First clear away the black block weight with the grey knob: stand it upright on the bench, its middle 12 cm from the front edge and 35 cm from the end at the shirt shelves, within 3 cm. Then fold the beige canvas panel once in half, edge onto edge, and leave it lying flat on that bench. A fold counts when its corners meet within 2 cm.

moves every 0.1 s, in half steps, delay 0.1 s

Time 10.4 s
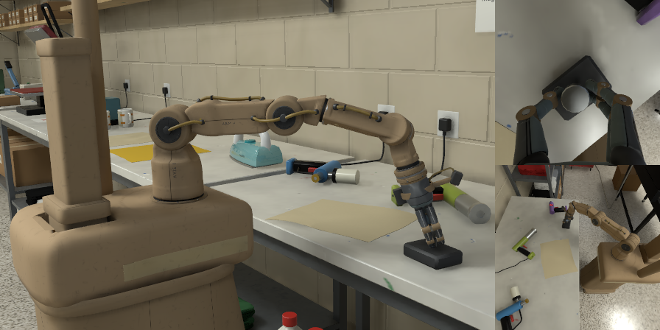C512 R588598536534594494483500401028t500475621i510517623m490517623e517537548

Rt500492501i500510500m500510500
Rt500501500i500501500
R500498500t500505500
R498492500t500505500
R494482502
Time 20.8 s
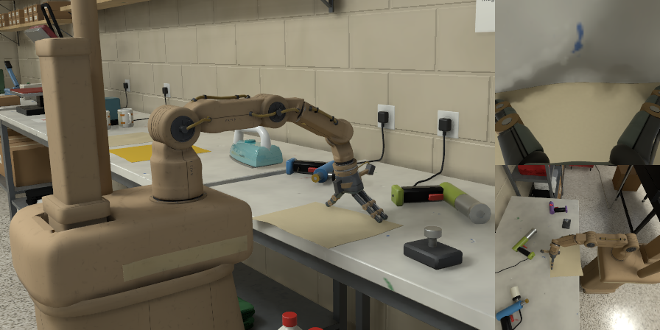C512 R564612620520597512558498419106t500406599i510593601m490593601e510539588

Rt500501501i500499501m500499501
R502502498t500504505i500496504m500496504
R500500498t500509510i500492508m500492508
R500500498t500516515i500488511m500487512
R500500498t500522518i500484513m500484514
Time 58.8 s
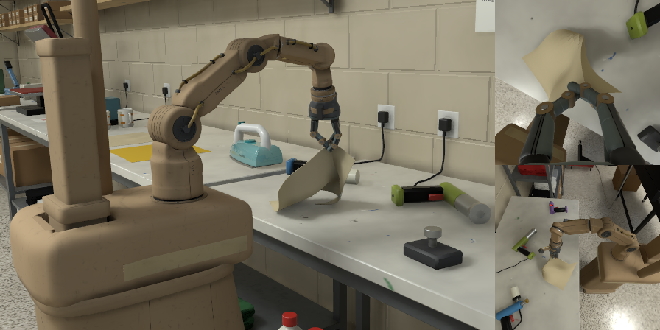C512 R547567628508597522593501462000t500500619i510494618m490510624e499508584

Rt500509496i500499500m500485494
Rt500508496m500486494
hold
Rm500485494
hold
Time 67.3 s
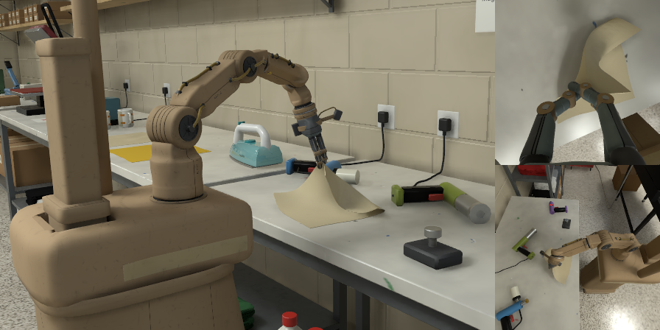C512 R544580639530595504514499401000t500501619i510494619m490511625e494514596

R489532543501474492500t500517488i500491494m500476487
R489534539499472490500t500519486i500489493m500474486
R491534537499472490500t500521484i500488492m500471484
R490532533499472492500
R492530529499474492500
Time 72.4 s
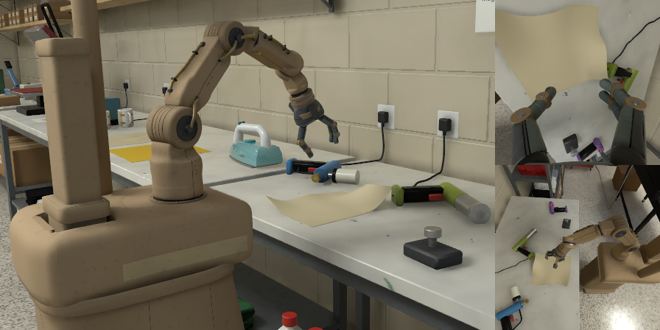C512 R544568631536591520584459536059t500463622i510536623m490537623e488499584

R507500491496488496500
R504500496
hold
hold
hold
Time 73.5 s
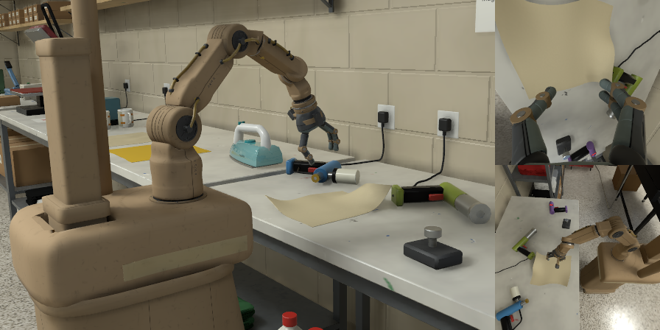C512 R544572630532593518580463547059t500463622i510536623m490537623e491501586

R482582505486496525500
R482580505486496525500
R482576503488498523500
R488560501491498517500
R494542500495498510500
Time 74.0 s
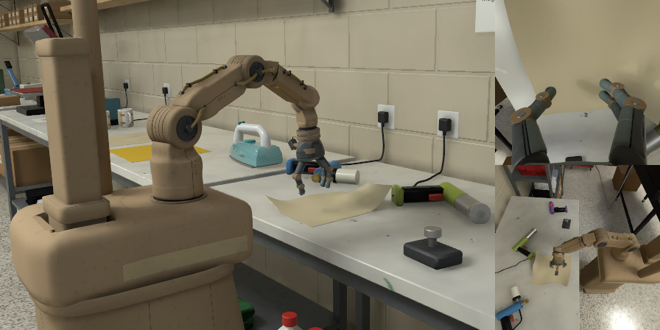C512 R538596631507600504585492553059t500463622i510536623m490537623e499519594

R498534498
R500530498500500502500
R500526498
R500522498
R491512493500500500500
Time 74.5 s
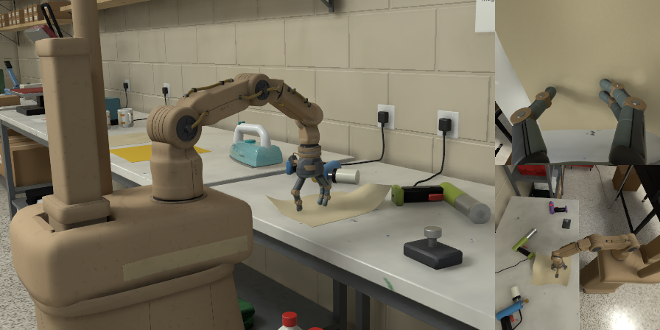C512 R537605631501600501584498554059t500463622i510536623m490537623e501528596

R479506485
R466506478
R458504471t500496501
R454504469t500495501
R454504469t500494501
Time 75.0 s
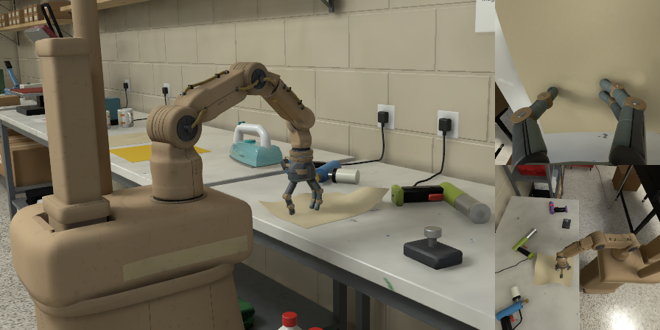C512 R530607627501600501584499554056t500466622i510536623m490537623e499520595

R454506467t500494501
R456506467t500494500
R462506473t500493500
R470506480
Rt500494501
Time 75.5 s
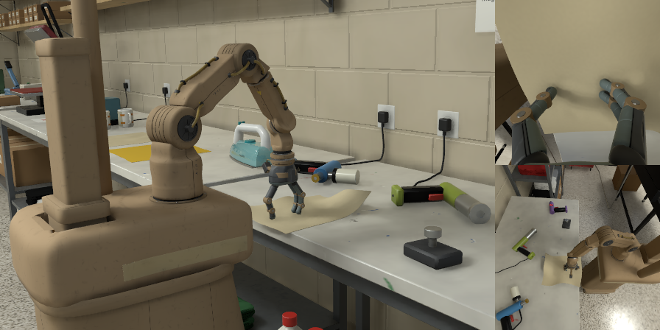C512 R518607619501600501584498554059t500463622i510536623m490537623e494510593

R496504496
hold
Rt500497500i500499500m500499500
Rt500504500i500496500m500496500
Rt500505500i500495500m500495500
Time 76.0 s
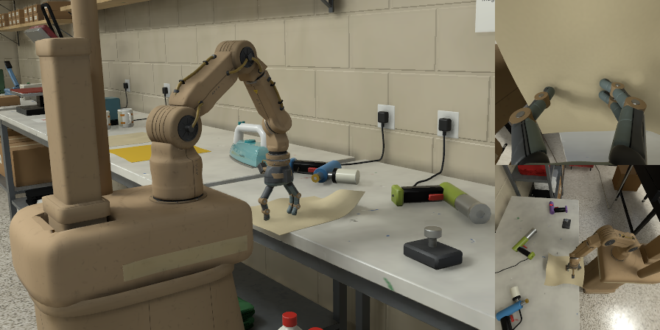C512 R516607618501600501584499554061t500461622i510536623m490537623e493509593

R502496498t500497502i500505501m500504501
R504486500t500479501i500523500m500521500
R509472507t500468497i500531498m500530498
R513466517t500473495
R518474527t500485495i500518495m500518495
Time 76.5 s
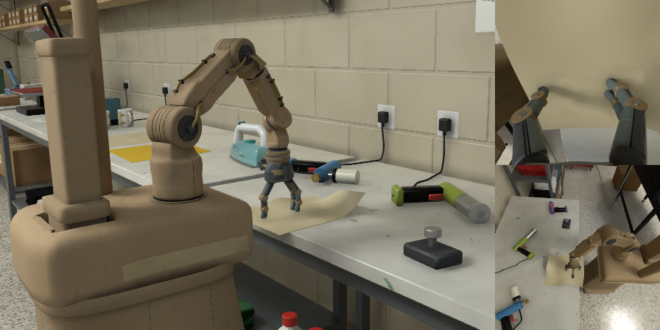C512 R517604619501600501584499554091t500446624i510551624m490551624e492507592

R522484532t500493497
R527490534
R527492534t500498499
R520494529500500500500t500500499
R513494519t500501500
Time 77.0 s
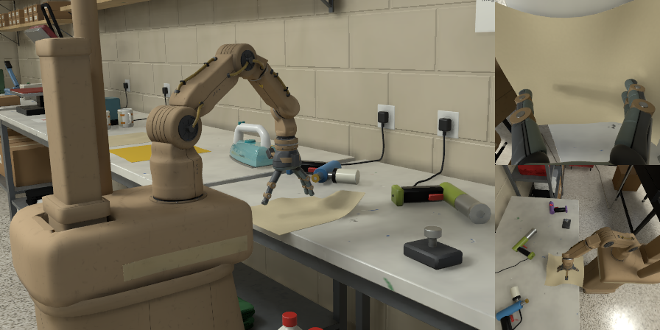C512 R522599628501600501584499554106t500429619i510569619m490569619e493512594

hold
R504500502
R502500500
hold
hold
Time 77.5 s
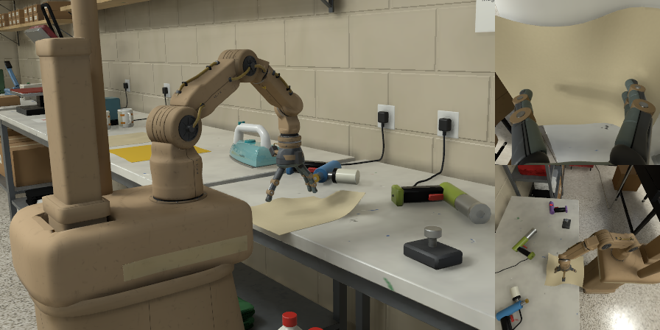C512 R524598631501600501584499554106t500430619i510569619m490569619e494514596

R504514496
R506528496
R506536496
R506540496
R504534496
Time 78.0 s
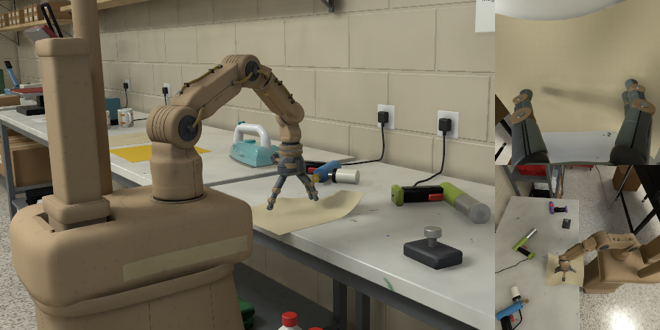C512 R525605630501600501584499554106t500430619i510569619m490569619e495517597

R502524498t500497498i500503498m500503498
R502512500
R502510498t500498498i500503498m500503498
R502510498t500498498i500504497m500504497
R502510500t500497498i500505497m500505497
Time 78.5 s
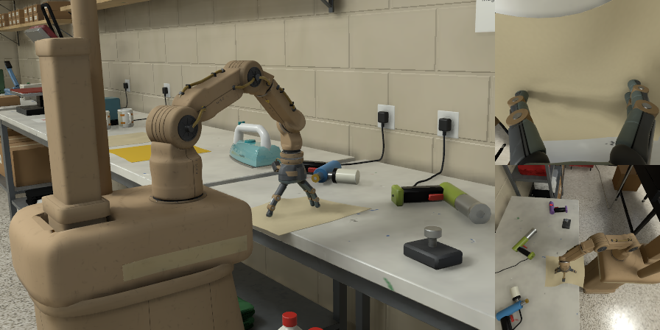C512 R525609630501600501585499553106t500425615i510572617m490572617e496520597

R502510500t500496497i500506496m500506496
Rt500495496i500508494m500505496
R502510498t500496497i500507495m500503498
Rt500495496i500507495m500503498
R500508498t500495497i500502499m500504498
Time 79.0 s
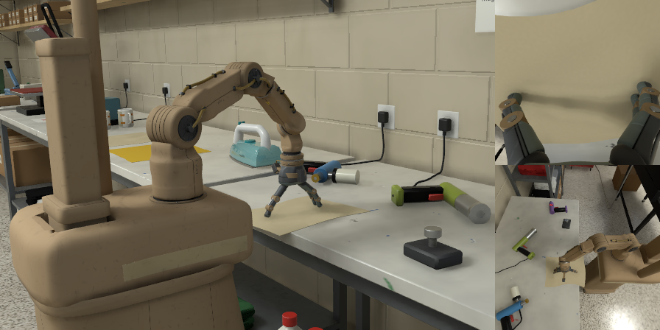C512 R525610630501600501585499553106t500420611i510580612m490578613e497521598

R502510500t500494495i500502498m500506496
Ri500502499m500506496
R502508500t500495495i500504497m500507494
R502508498t500496496i500505497m500504497
R502508498t500495495i500506495m500505496
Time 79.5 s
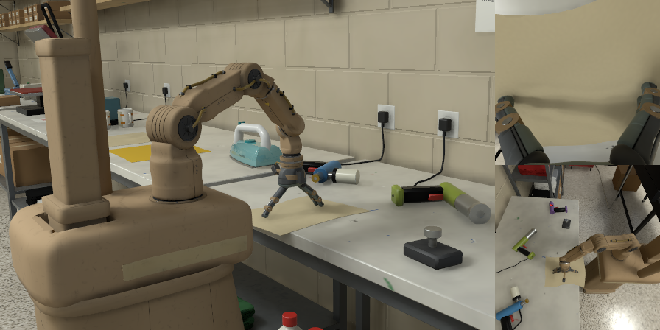C512 R525611630502600501584498553106t500412604i510584609m490585609e497522598

R500508498t500498498i500506495m500505496
R500508498t500496496m500506495
R502510498t500495495m500505495
R502508500t500495494i500502498m500505495
R502506500t500496495i500502498m500503496
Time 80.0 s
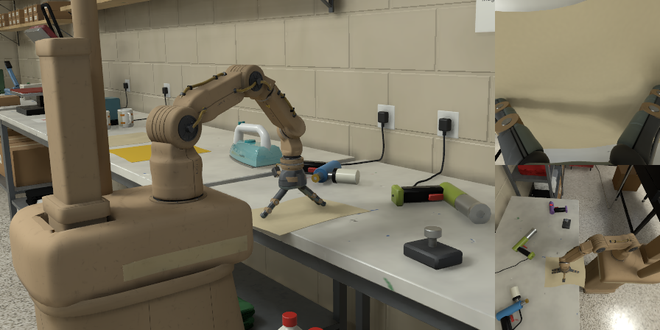C512 R525612630501600501585499553106t500407600i510592602m490592602e497523598

R502508500i500502498m500501499
hold
R502508498i500501499
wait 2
R500496498
R500484498
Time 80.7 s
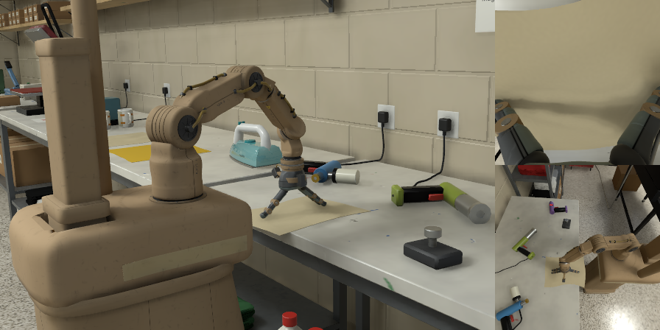C512 R525613630501600501584499553106t500406598i510594601m490594601e497523598

R500468500t500499499
R498458500t500500501i500500501
R494448502
R488440505
R484434507
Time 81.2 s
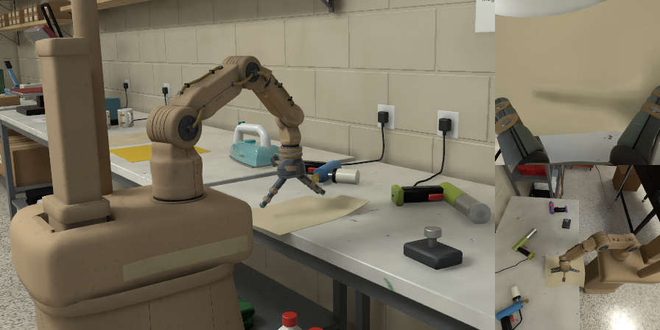C512 R524604630501600501584498554106t500409603i510592602m490594601e495517597

R482430507
R480430507i500502498
R480430507498500502500
R482430507
R484434507
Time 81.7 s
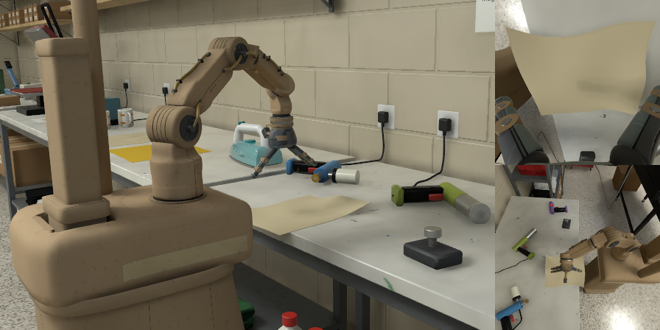C512 R519584633501600501584499554106t500409603i510593602m490594601e489506593

R488452505500500502500
R492470503
R496486500
hold
hold
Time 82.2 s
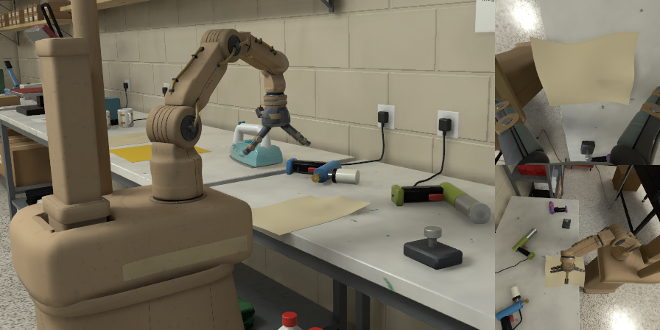C512 R516573634501600501584499554106t500406599i510593601m490594601e485503592

hold
R505510492t500506506i500494506m500494506
R507522485t500511510i500488510m500488510
R509532481t500511509i500487510m500488509
R510540477i500487509
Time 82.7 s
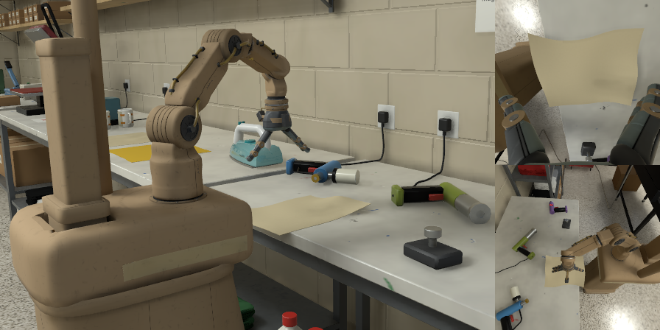C512 R516575633500600500584500554106t500413606i510589606m490588607e486503591

R510542475i500488509
R510542475t500495495i500488508m500495503
R510542475t500486487i500488508m500490507
R508542477i500486507m500488509
R509542479i500488505m500487508
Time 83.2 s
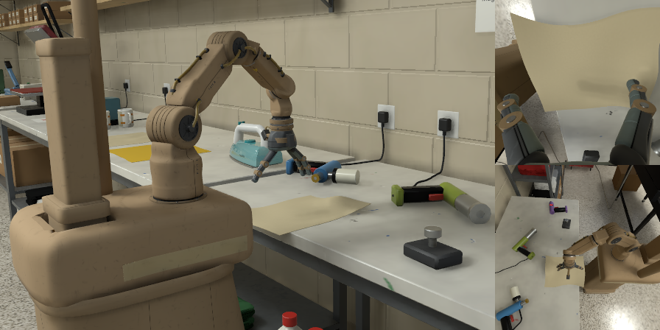C512 R519588626500600500584500554106t500413606i510569620m490575616e489504591

R509542481i500488502m500487506
R507538485i500489501m500486504
R505532490i500488500m500489502
R504530494i500495500m500489501
R502530496i500496500m500489500
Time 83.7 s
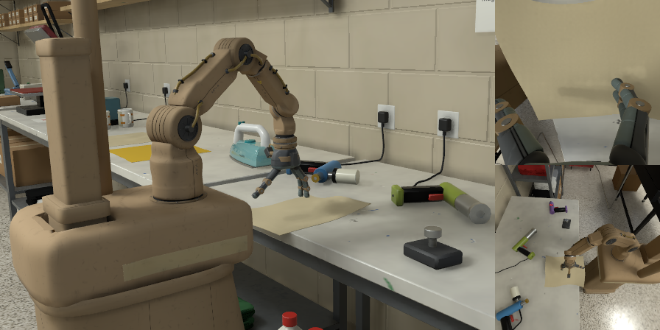C512 R520598622500600500584500554106t500407600i510552623m490558623e492508592

R502530498t500502502m500499500
R502530498t500509509i500489501m500493502
R500526500t500505504i500497500m500497500
R500522500t500508507m500497500
R502514498t500510508m500499499
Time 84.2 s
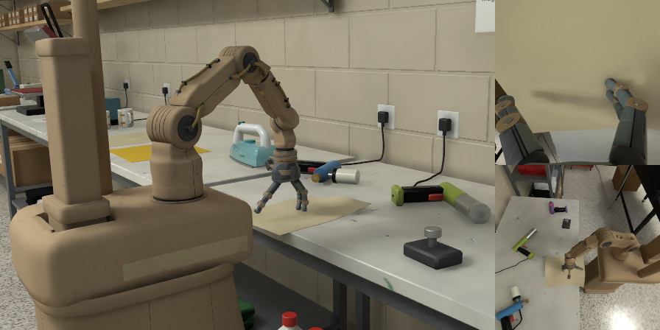C512 R520607622500600500584500554106t500413606i510544624m490547624e494512594

R500506498t500510508
R497504508t500507505
R491504519t500502502
R480504532t500503502i500501500
R473502540t500508505
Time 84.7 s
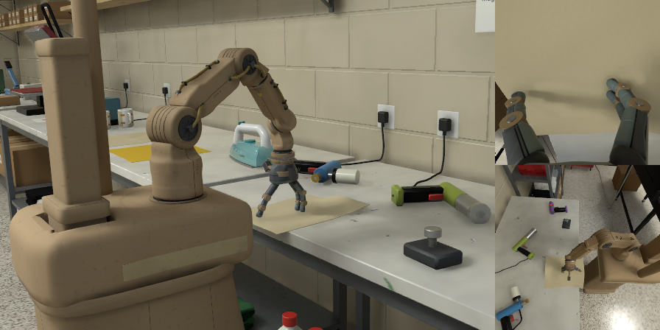C512 R519607625501600501585499553106t500422613i510546623m490548623e494513595

R469502544t500513508
R469502546500500502500t500517507
R471502546t500518505
R471502544t500517502
R469504546t500515501i500498500
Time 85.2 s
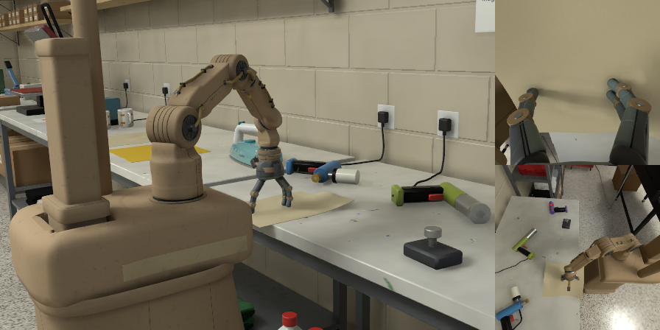C512 R511607636501600500585499553095t500438621i510547623m490548623e489517601

R469504548t500515503i500487500m500487500
R471504548t500526502i500476499m500476499
R473504544t500530500i500472498m500472498
R479506536t500524499i500481498m500481498
R488506527t500512498
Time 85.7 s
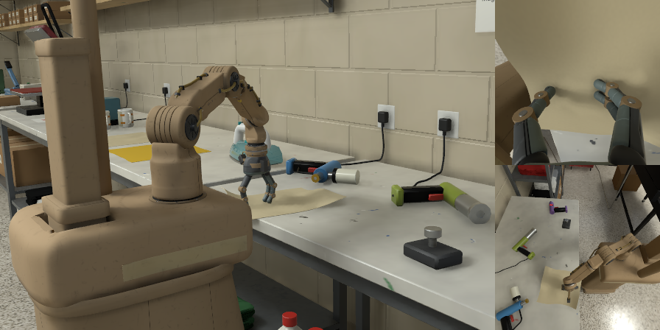C512 R502607650500600500584500553045t500466623i510525622m490526622e484523607

R497506514t500502499i500497500
Rt500484500i500520502m500518502
R502504502t500475500i500526502m500524502
Rt500470498i500525501m500523501
Rt500477497i500521499m500521499
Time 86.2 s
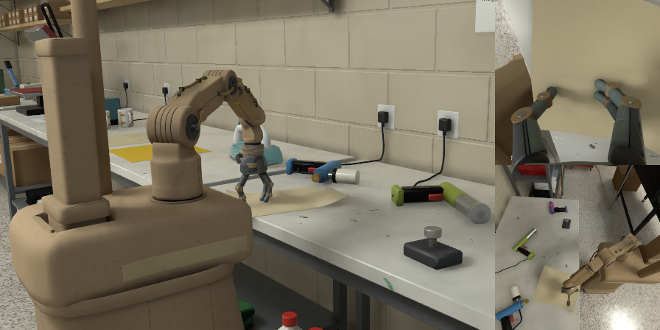C512 R500607652500600500585499553060t500459623i510534623m490533623e482526609

R504500500t500485497i500516499m500517499
Rt500502501i500511499m500514499
Rt500508502i500502500m500504500
Rt500510502i500496500m500497500
Rm500494500
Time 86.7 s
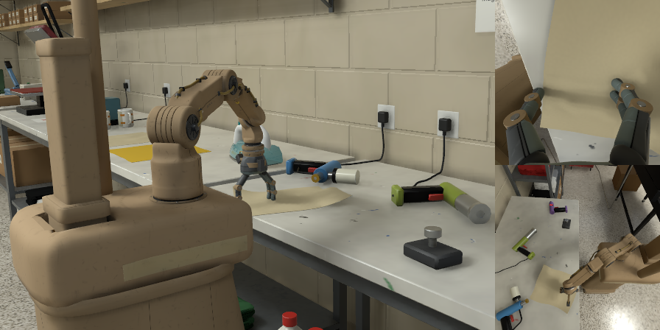C512 R501607653501600501585499553092t500446621i510552623m490553623e482525609

hold
hold
R498488496502502498500t500502500i500494500m500494500
R494474494504502496500t500507500i500489500m500489500
R489458491505504492500t500510500i500487500m500486500
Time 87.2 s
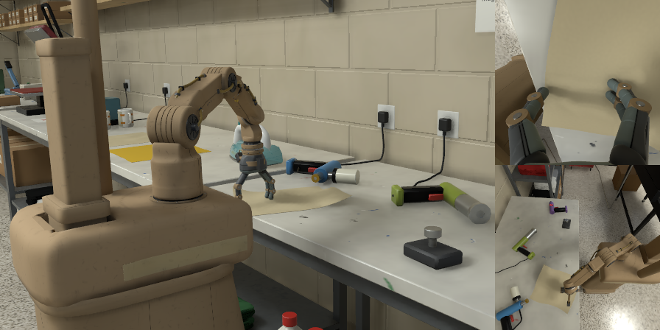C512 R500605652502600502585498553078t500453622i510545623m490545622e482524608

R483446487507508487500t500510500i500488500m500488500
R475444484509510481500t500507500i500494500m500494500
R470452480508510477500t500505500i500496500m500496500
R470468480508510477500t500498500i500499500m500499500
R473480482510508477500t500503500i500492500m500492500
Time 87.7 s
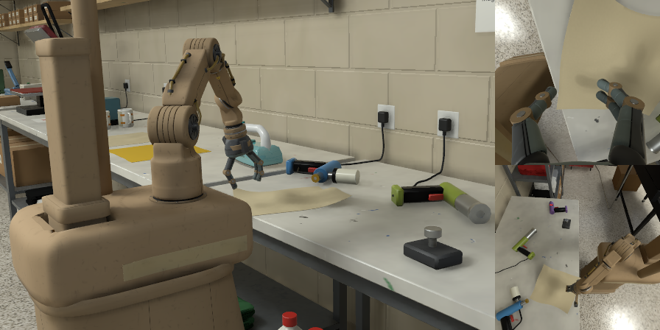C512 R494592649519598509587479545054t500464622i510533623m490533623e473507602

R473486482510508477500t500502500i500499500m500499500
R473492482508510477500t500507500i500496500m500496500
R473496482508510477500t500503500i500502500m500503500
R473498482510510477500
R473498484510508477500
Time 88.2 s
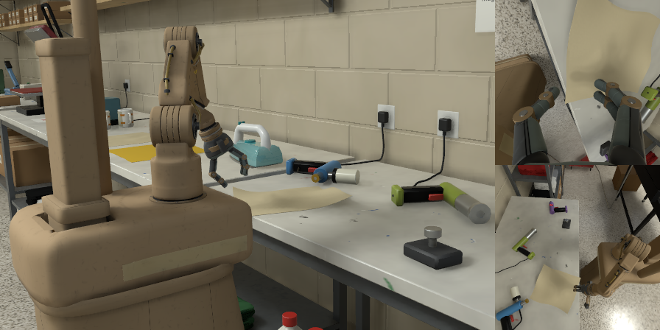C512 R487589645539591515583458536047t500468622i510529623m490529623e463500597

R473498484510508477500
R473498484510510477500
R477498484509508479500
R483498487507506483500
R491498493505504490500
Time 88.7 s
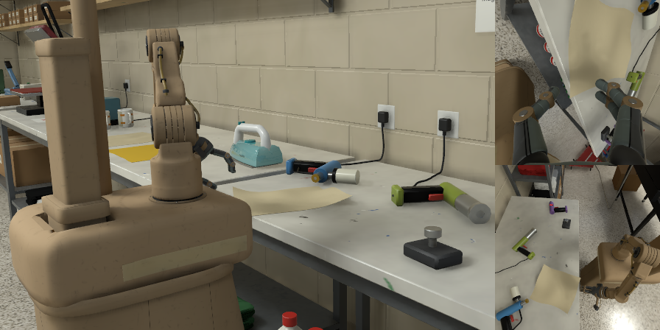C512 R479588640561577520573436524049t500468622i510531623m490532623e452501597

R498500496
hold
hold
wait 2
R506502502498500504500
R510504505497502508500
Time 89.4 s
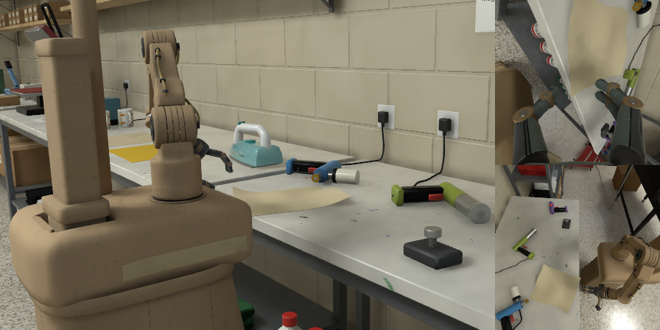C512 R478588640563575520571433522049t500468622i510531623m490532623e450502598

R517506509495502516500
R523508512494502525500
R529510516492502529500
R532512520490502533500
R532512520490502535500
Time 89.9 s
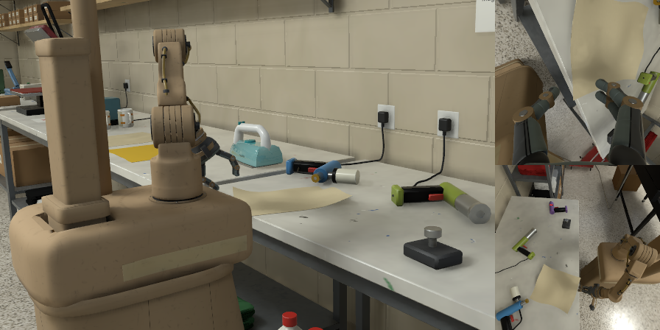C512 R482590643549586515582448524049t500468622i510531623m490532623e457501599

R532512520490502533500
R532512520490502533500
R532512520492502533500
R531512518492500533500
R529514518492500533500
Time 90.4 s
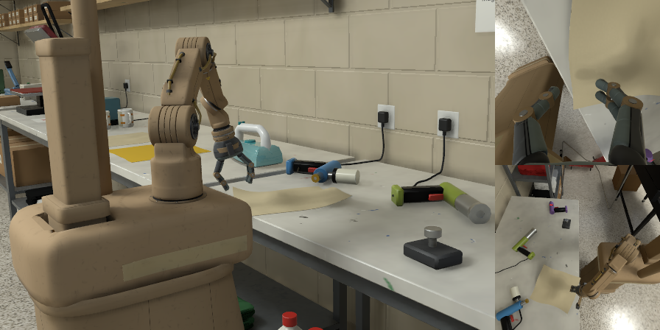C512 R490594648520598505595480525049t500468622i510531623m490532623e470507603

R525518516494500529500
R521522515494500525500
R515524509495502516500
R510526505499502510500
R508528501
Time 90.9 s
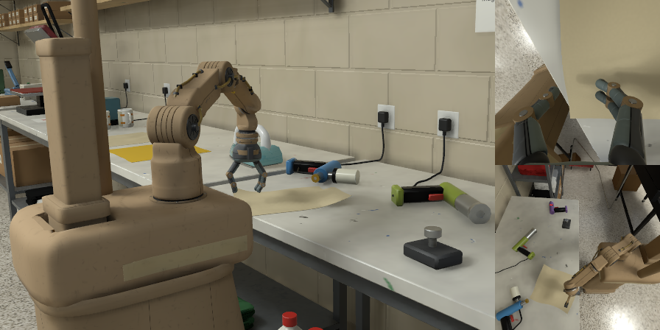C512 R495599652495600498597505525049t500468622i510531623m490532623e481522608

R504528500500500502500
R502524500
R500520498
R493512492502498500500
R485506489500496500500i500501501m500500501
